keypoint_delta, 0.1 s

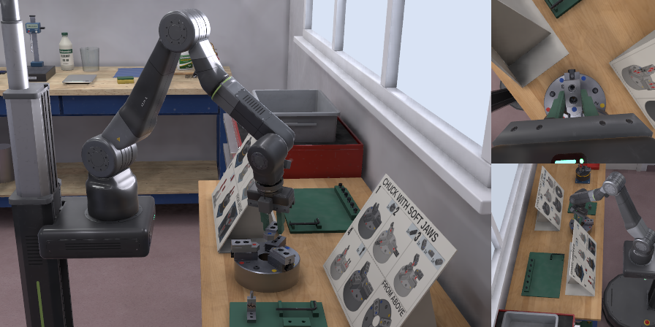R 82 682 1430, 11 97 22, 90 0 -43, 30. Base. Camera 805, 0 33 94, 100 -1 0

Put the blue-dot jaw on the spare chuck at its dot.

R502501505527500487473500513 B500500500
